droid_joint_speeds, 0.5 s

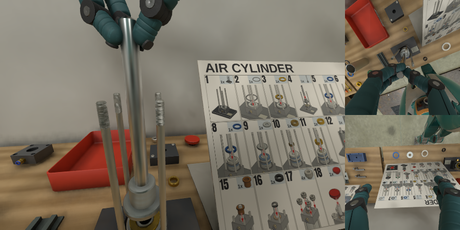R joints 16 143 -2 105 -37 85 102, 309 -393 356, 0 0 -100, 0 100 0, 126, tips 0 -75 146, 12 74 147, -12 74 147. L joints 127 41 -85 106 -59 85 -33, 331 -1 277, 3 8 -100, -51 -86 -8, 0, tips 0 10 144, 12 -1 145, -12 -11 146. Torso joints 488. Base. Head -9 17. Camera 201 -14 241, 94 -14 -30, -15 -99 0

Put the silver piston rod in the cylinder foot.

[0.00, 0.00, 0.00, 0.00, 0.00, 0.00, 0.00, 0.00, 0.000, 0.000, 0.000, 0.000, 0.000, 0.000, 0.000, 0.000, 0.000, -0.03, -0.01, -0.02, 0.03, -0.05, -0.04, 0.03, 1.00, 0.000, 0.000, 0.000, 0.000, 0.000, 0.000, 0.000, 0.000, 0.000, 0.000, 0.000, 0.000, 0.000, 0.00, 0.00]
